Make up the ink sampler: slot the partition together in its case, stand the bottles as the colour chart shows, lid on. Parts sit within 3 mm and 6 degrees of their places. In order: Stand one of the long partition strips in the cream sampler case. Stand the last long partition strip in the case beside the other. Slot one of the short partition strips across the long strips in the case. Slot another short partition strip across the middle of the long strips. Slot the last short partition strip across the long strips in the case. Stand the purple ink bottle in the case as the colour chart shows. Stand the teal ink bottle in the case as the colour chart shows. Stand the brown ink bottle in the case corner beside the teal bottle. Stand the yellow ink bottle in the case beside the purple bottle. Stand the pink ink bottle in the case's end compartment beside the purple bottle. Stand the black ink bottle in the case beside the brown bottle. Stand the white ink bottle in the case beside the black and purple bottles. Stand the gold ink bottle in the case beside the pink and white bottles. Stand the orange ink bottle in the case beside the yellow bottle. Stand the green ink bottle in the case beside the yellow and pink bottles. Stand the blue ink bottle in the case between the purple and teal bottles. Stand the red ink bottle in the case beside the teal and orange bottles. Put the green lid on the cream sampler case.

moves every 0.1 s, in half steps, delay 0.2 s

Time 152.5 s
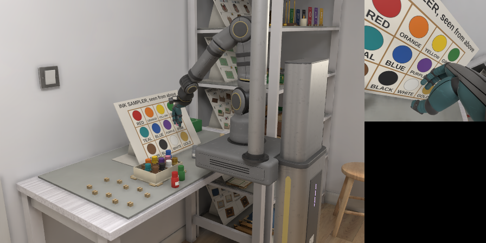C515 R494601627500600500464500593034t512516604i518563605m504563605e556501575

B506459501
B505468501
B503478500
B501489500
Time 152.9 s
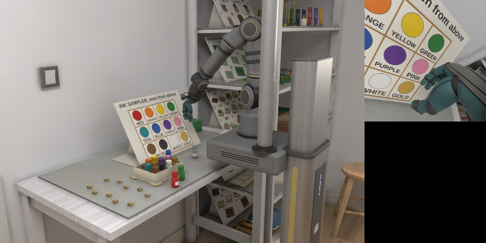C515 R505601646500600500463500593034t512516604i518563605m504563605e567501594

hold
hold
hold
hold
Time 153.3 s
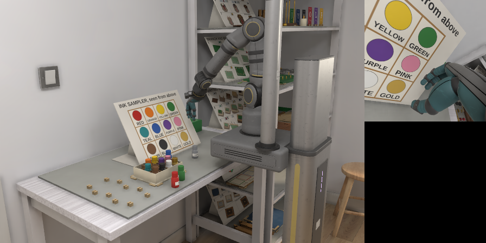C515 R508601651500600500463500593034t512516604i518563605m504563605e570501599

hold
hold
R500486502
R497474497
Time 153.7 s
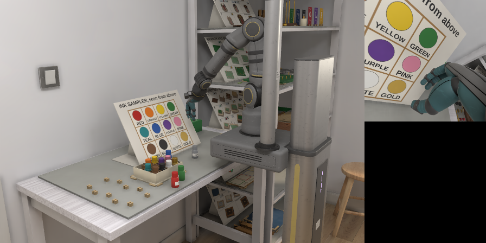C515 R508601650500600500463500593034t512516604i518563605m504563605e570501599

R486472474500498500500
R473482444500496500500
R460500415500492500500
R453516395500490500500
